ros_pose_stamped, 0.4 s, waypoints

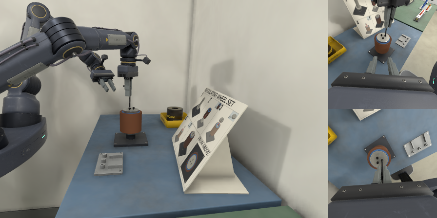R 534 69 225, 0 -1 -100, -44 -90 1, 4. L 445 222 223, 45 -65 -61, -82 -57 0, 30. Base. Camera 520 -819 363, 19 96 -23, 98 -19 4
right_pose: {position: {x: 0.5338, y: 0.0691, z: 0.2250}, orientation: {x: 0.974, y: -0.226, z: 0.001, w: 0.003}}
right_gripper: {position: 0.0045}
left_pose: {position: {x: 0.4454, y: 0.2220, z: 0.2231}, orientation: {x: 0.795, y: -0.418, z: 0.390, w: 0.203}}
left_gripper: {position: 0.0300}
base: {forward: 0.0000, left: 0.0000, turn_left: 0.000}

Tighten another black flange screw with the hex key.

right_pose: {position: {x: 0.5342, y: 0.0637, z: 0.2243}, orientation: {x: 0.982, y: 0.188, z: 0.002, w: 0.001}}
right_gripper: {position: 0.0005}
left_pose: {position: {x: 0.4454, y: 0.2223, z: 0.2232}, orientation: {x: 0.797, y: -0.414, z: 0.390, w: 0.202}}
base: {forward: -0.0003, left: -0.0007, turn_left: 0.000}
